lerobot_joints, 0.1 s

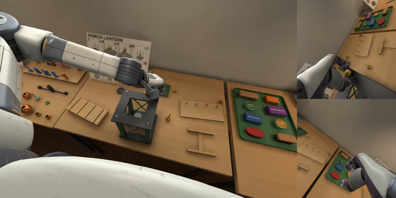R joints 86 101 -76 131 76 -65 35, 416 -406 1107, 0 0 -100, 100 -2 0, 22, tips 15 21 124, 15 73 125, 6 43 74, -10 40 66, -21 40 59. L joints 97 43 -113 126 49 -51 65, 462 75 985, 0 1 -100, -82 58 1, 31, tips 15 -24 124, 23 -70 125, 7 -70 125, -10 -40 66, -22 -39 59. Torso joints 754. Base. Head 14 55. Camera 120 18 1454, 56 14 -82, 24 -97 0
{"right_j1.pos": 85.7, "right_j2.pos": 100.7, "right_j3.pos": -76.3, "right_j4.pos": 130.5, "right_j5.pos": 76.4, "right_j6.pos": -65.3, "right_j7.pos": 34.9, "right_grip.pos": 23, "right_thumb_x.pos": 15.0, "right_thumb_y.pos": 21.1, "right_thumb_z.pos": 124.3, "right_index_x.pos": 15.0, "right_index_y.pos": 73.3, "right_index_z.pos": 124.9, "right_middle_x.pos": 6.0, "right_middle_y.pos": 43.4, "right_middle_z.pos": 74.0, "right_ring_x.pos": -10.2, "right_ring_y.pos": 40.5, "right_ring_z.pos": 66.0, "right_little_x.pos": -21.2, "right_little_y.pos": 39.5, "right_little_z.pos": 59.4, "left_j1.pos": 97.3, "left_j2.pos": 43.4, "left_j3.pos": -113.0, "left_j4.pos": 126.3, "left_j5.pos": 48.9, "left_j6.pos": -51.5, "left_j7.pos": 64.7, "left_grip.pos": 32, "left_thumb_x.pos": 15.4, "left_thumb_y.pos": -23.8, "left_thumb_z.pos": 124.2, "left_index_x.pos": 23.3, "left_index_y.pos": -69.7, "left_index_z.pos": 125.1, "left_middle_x.pos": 6.5, "left_middle_y.pos": -69.8, "left_middle_z.pos": 125.1, "left_ring_x.pos": -10.0, "left_ring_y.pos": -40.2, "left_ring_z.pos": 66.1, "left_little_x.pos": -21.5, "left_little_y.pos": -39.0, "left_little_z.pos": 59.4, "t1.pos": 753.8, "forward.pos": 0.0, "left.pos": 0.0, "turn_left.pos": 0.0, "pan.pos": 13.7, "tilt.pos": 55.1}

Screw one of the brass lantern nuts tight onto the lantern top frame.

{"right_j1.pos": 85.6, "right_j2.pos": 100.7, "right_j3.pos": -76.5, "right_j4.pos": 130.4, "right_j5.pos": 76.4, "right_j6.pos": -65.1, "right_j7.pos": 34.8, "right_grip.pos": 23, "right_thumb_x.pos": 14.9, "right_thumb_y.pos": 20.6, "right_thumb_z.pos": 124.2, "right_index_x.pos": 14.9, "right_index_y.pos": 72.8, "right_index_z.pos": 124.8, "right_middle_x.pos": 5.8, "right_middle_y.pos": 44.0, "right_middle_z.pos": 74.0, "right_ring_x.pos": -10.2, "right_ring_y.pos": 40.1, "right_ring_z.pos": 65.5, "right_little_x.pos": -20.9, "right_little_y.pos": 39.6, "right_little_z.pos": 59.5, "left_j1.pos": 93.1, "left_j2.pos": 36.6, "left_j3.pos": -108.5, "left_j4.pos": 127.9, "left_j5.pos": 43.7, "left_j6.pos": -74.6, "left_j7.pos": 93.6, "left_grip.pos": 32, "left_thumb_x.pos": 15.3, "left_thumb_y.pos": -23.3, "left_thumb_z.pos": 124.3, "left_index_x.pos": 23.3, "left_index_y.pos": -69.7, "left_index_z.pos": 125.1, "left_middle_x.pos": 6.4, "left_middle_y.pos": -70.5, "left_middle_z.pos": 125.0, "left_ring_x.pos": -10.0, "left_ring_y.pos": -40.1, "left_ring_z.pos": 65.8, "left_little_x.pos": -21.2, "left_little_y.pos": -39.1, "left_little_z.pos": 58.9, "t1.pos": 754.2, "forward.pos": 0.0, "left.pos": 0.1, "turn_left.pos": 0.0, "pan.pos": 13.8, "tilt.pos": 55.0}
